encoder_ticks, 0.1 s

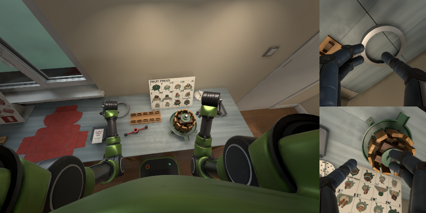R joints 12 -4 135 -27 -100 -144, 413 -337 298, 2 4 -100, -51 86 2, 55, tips 0 -37 145, 12 36 147, -12 36 147. L joints 7 3 100 -29 -62 -137, 565 332 163, 17 7 -98, 71 69 17, 29, tips 0 24 145, 12 -23 147, -12 -22 146. Torso joints 740. Base. Head -6 59. Camera 100 -7 950, 51 -5 -86, -10 -99 0
2188,2008,3585,1745,908,408,55,0,-37,145,12,36,147,-12,36,147,2125,2081,3191,1723,1346,484,29,0,24,145,12,-23,147,-12,-22,146,740,0,0,2048,1982,2719

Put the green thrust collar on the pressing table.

2059,1992,3546,1741,942,423,55,0,-36,146,12,36,147,-12,36,147,2176,2118,3289,1743,1165,495,29,0,24,145,12,-23,147,-12,-22,146,739,0,0,2048,1982,2719
